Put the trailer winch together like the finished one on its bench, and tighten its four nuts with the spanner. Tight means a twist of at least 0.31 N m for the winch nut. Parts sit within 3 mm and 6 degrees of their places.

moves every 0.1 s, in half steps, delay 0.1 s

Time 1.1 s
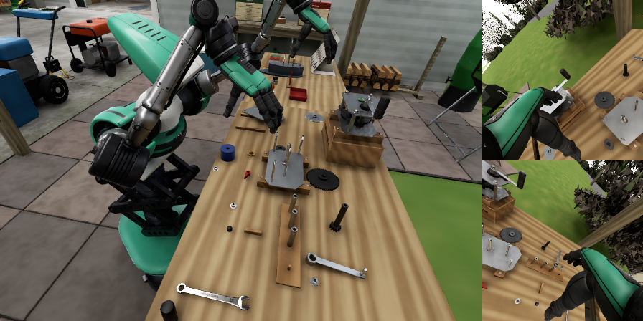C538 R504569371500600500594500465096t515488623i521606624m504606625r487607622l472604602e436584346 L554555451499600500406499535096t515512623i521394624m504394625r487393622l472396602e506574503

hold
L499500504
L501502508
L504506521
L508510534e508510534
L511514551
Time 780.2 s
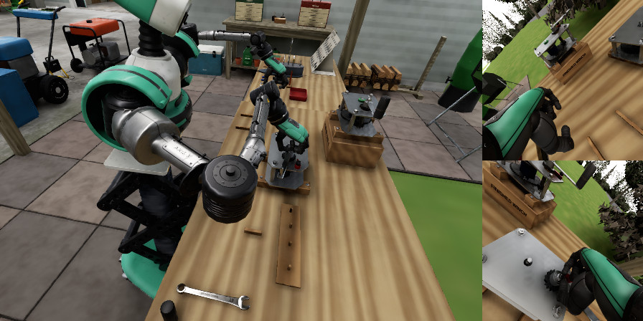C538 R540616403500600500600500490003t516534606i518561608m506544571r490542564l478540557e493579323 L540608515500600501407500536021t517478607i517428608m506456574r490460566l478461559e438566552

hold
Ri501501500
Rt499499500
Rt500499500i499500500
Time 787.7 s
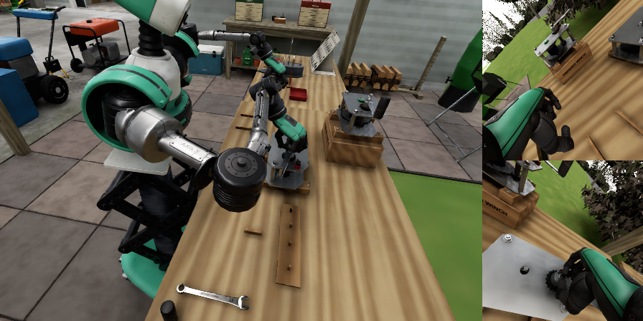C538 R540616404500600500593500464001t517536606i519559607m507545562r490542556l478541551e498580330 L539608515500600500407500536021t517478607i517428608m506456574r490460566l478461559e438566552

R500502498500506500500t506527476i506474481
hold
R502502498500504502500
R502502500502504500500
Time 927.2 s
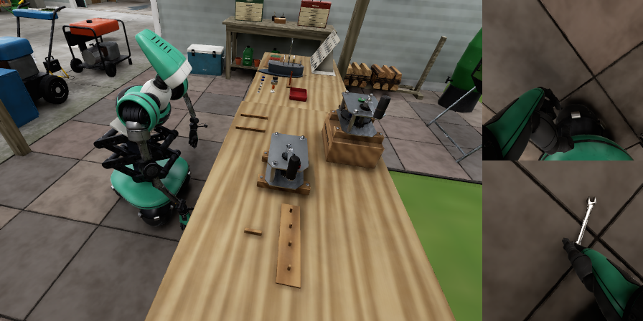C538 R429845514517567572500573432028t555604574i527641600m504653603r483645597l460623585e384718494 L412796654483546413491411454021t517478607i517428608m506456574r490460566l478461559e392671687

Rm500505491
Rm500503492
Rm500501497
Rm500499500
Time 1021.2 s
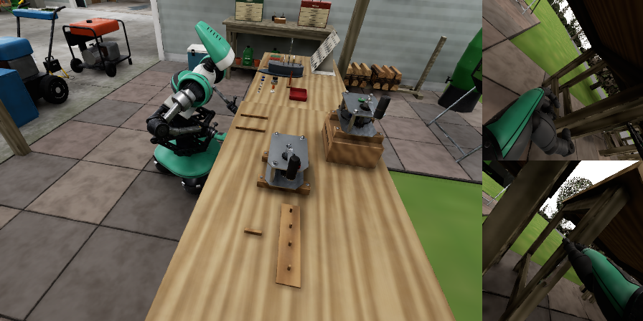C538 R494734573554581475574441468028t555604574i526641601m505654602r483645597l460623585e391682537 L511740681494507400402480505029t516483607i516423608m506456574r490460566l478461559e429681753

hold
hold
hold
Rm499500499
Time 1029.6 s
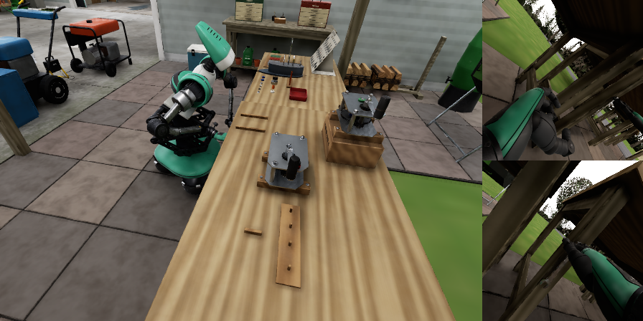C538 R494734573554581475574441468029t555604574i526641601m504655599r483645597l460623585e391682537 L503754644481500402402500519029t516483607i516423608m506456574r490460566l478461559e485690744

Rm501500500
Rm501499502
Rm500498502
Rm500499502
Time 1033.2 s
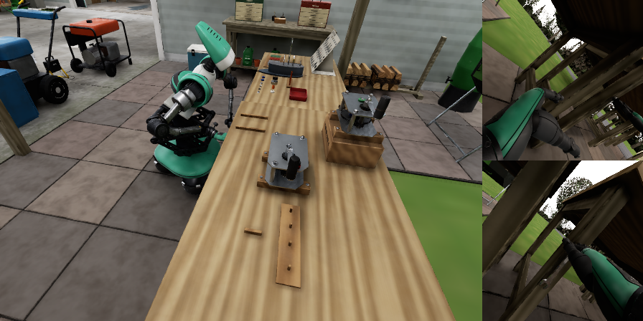C538 R494734573554581475574441468027t555604574i526640602m504653602r483645597l460623585e391682537 L502752640482500402402500518092t515504625i524399626m506396626r490460565l479461559e485691743

L490482445500494500500t500496499i500505499m500507499r500500501
L491478439500494500500t500496499i500509499m500510499
L489478437500494500500i500510500m500512500
Rm500501499 L491480437500494500500t500494499i500512500m500513500e496524475
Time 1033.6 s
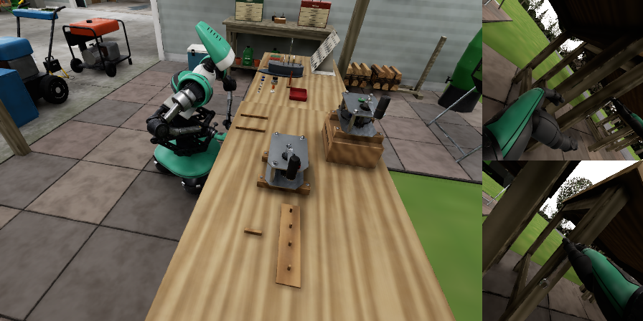C538 R494734573554581475574441468027t555604574i526640601m504653602r483645597l460623585e391682537 L500748628486500401401500514074t515497625i523409625m506408625r490460566l479461559e483696740

L489480437500492500500t500491499i500512500m500512500
L489482437500492500500t500490500i500511500m500512500
Rm500501499 L492484435500492500500t500489500i500505500m500505500
L494488434500492500500t500496500i500504500m500504500e493532458
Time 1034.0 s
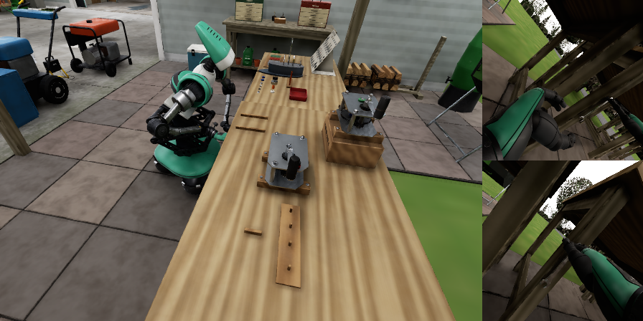C538 R494734573554581475574441468028t555604574i526640601m504653602r483645597l460623585e391682537 L499745615491500400400500509049t515486625i523423626m506423625r490460566l479461559e481702733

Rm500502499 L496492434502492500500t500497500
L498494435502492500500m500501500
L498496435500492500500t501490499i500505499m500504499r500500498l500500499
Rm500502497 L498496435500492500500t500498500i501500500m500501500r500499500l500501500
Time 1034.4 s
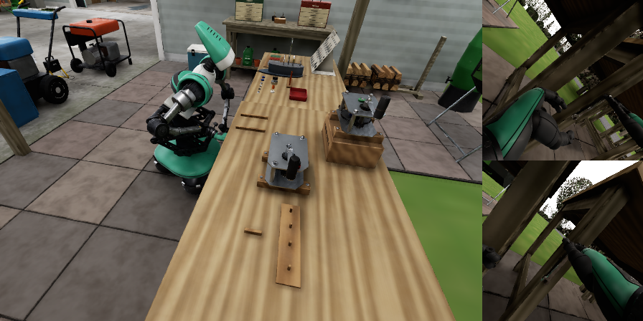C538 R494734573554581475574441468028t555604574i526640601m504654602r483645597l460623585e391682537 L498744601496500400400500504042t515482624i523426625m506425625r490460566l479461559e479709723

L502496435500492500500t500493499i500503500m500504500r500500499
Rm500502498 L508498436502494500500t500503500i500498500m500499500r500500501l500500501e494522442
Rm500501500 L517498438502494500500t500503500m500498500
L525496444
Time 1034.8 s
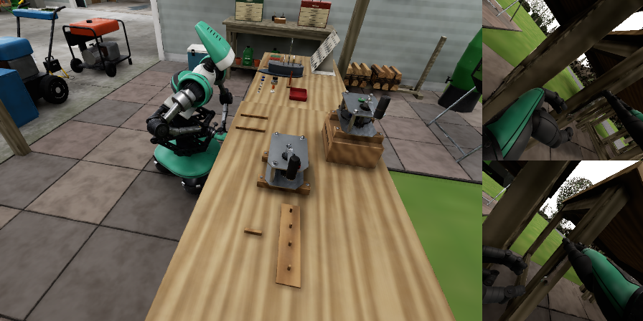C538 R494734573554581475574441468029t555604574i526640601m504655600r483645597l460623585e391682537 L499743589500500400400500500038t515479624i524426625m506426625r490460566l479461560e477713714

Rm500501498 L527498450500496500500
L528498460
Rm500501498 L522500467
Rm499500500 L516498479
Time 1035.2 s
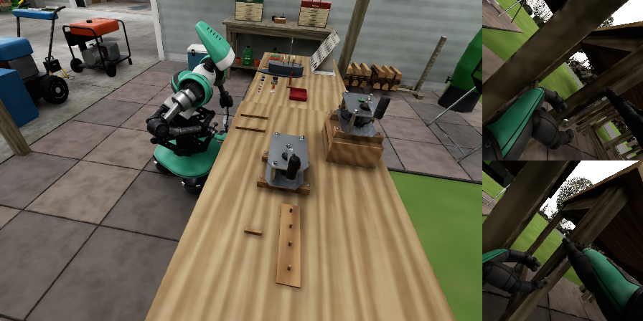C538 R494734573554581475574441468028t555604574i526640601m504654600r483645597l460623585e391682537 L505743580503500400400500497042t515482624i524425625m506424625r490460566l479461560e478715704

Rm500500501 L510498488
hold
L502500498
hold
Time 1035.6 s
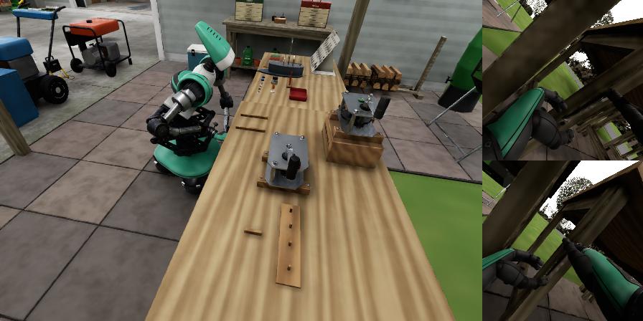C538 R494734573554581475574441468028t555604574i526640601m504653603r483645597l460623585e391682537 L507743577503500400400500497042t515482624i524425625m506424625r490460566l479461560e479715701

hold
Rm500501498
hold
Rm500501498
R498500502500498500500
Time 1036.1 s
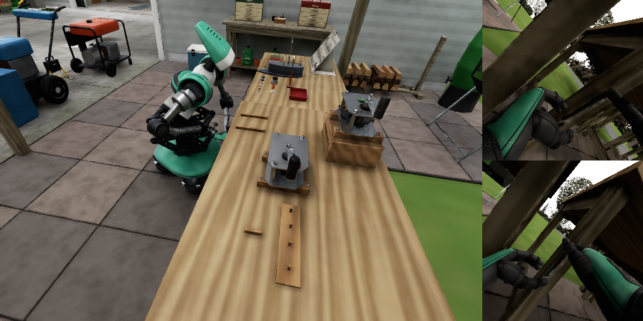C538 R494734573554581475574441468027t555604574i526640601m504651605r483645597l460623585e391682537 L507743577503500400400500497042t515482624i524425625m506424625r490460566l479461560e479715701

R495500505500494500500m500503495
R493498507500492500500m500504494
R490498508500490500500m500504493
R488498510500488500500m500504493
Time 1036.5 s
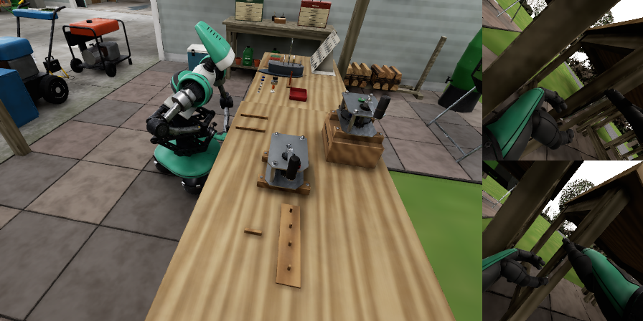C538 R493734574554581477576441471026t555604574i526641601m504650606r483645597l460623585e391680535 L507743577503500400400500497042t515482624i524425625m506424625r490460566l479461560e479715701

R488498512500486498500m500505492
R487498514500482498500m500506490
R485498514500482500500m500507489
R485498514500482500500m500507489
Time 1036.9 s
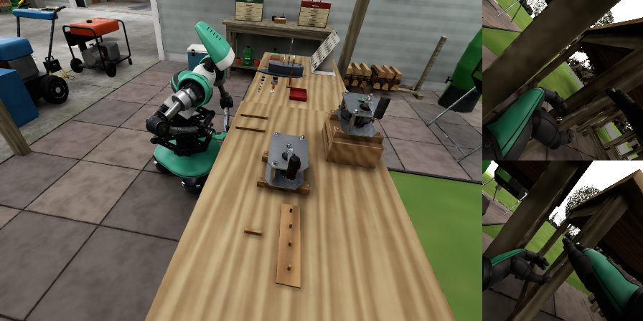C538 R490734576557580483578441480028t555604574i526641601m504653603r483645597l460623585e393675531 L507743577503500400400500497042t515482624i524425625m506424625r490460566l479461560e479715701

R488498512500484500500m500506489
R490500510500486500500m500506489
R490498508500490500500m500505490
R493498507500492500500m500505489
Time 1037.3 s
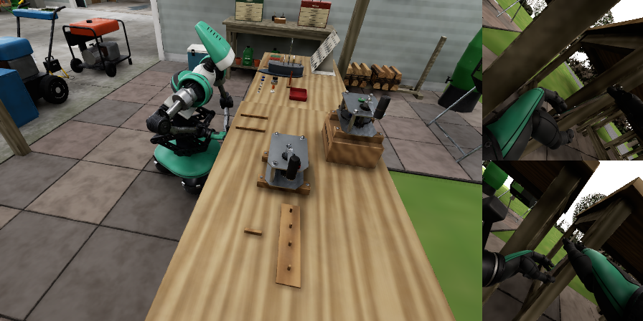C538 R488734579558581490580441489030t555604574i526641601m504658596r483645597l460623585e397668525 L507743577503500400400500497042t515482624i524425625m506424625r490460566l479461560e479715701

R495498505m500505489
R498500502500496500500m500503491
Rm500501496
Rm500499500
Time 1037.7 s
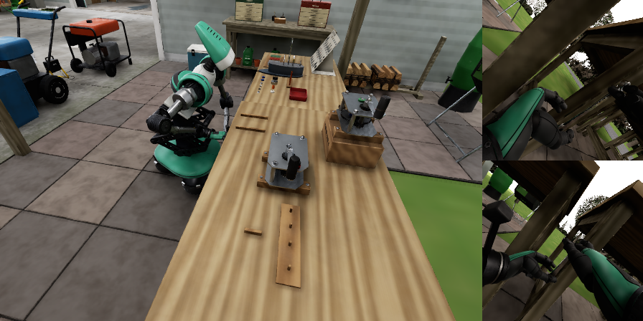C538 R487734580558581492580441491032t555604574i526641601m504662586r483645597l460623585e398667524 L507743577503500400400500497042t515482624i524425625m506424625r490460566l479461560e479715701

Rm500498503
Rm500498504 Li500504500m500504500
Rm500498505
Rm500498505 Li500504500m500504500
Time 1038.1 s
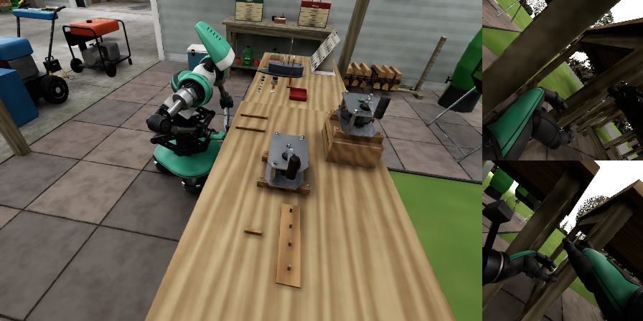C538 R487734580558581492580441491031t555604574i526641600m504659591r483645597l460623585e398667524 L507743577503500400400500497040t515482624i524427625m506426625r490460566l479461560e479715701

Rm501498504 Li500504500m500504500
Rm501498503 Li500504500m500504500
Rm500499502 Li500504500m500504500
Rm500499502 Li500504500m500504500
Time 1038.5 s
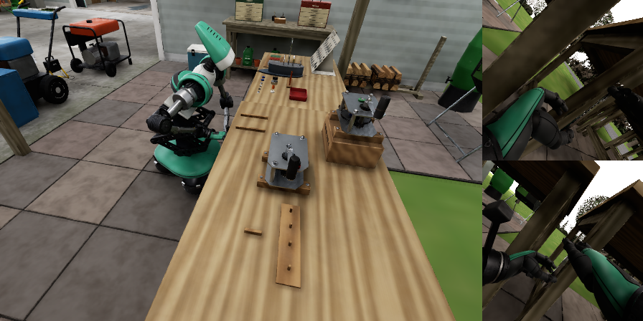C538 R487734580558581492580441491029t555604574i526641600m505656597r483645597l460623585e398667524 L507743577503500400400500497035t515482624i524432625m506432625r490460566l479461560e479715701

Rm500499502 Li500504500m500504500
Rm500499502 Li500504500m500504500
Rm499499502 Li500504500m500504500
Rm499498503 Li500504500m500504500
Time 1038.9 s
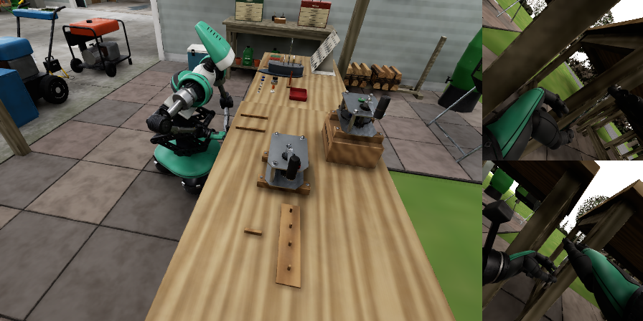C538 R487734580558581492580441491028t555604574i526641600m505654601r483645597l460623585e398667524 L507743577503500400400500497030t515482624i524437625m506437625r490460566l479461560e479715701

Li500504500m500504500
Li500504500m500504500
Li500504500m500504500
Ri500499500m500502499 Li500504500m500504500
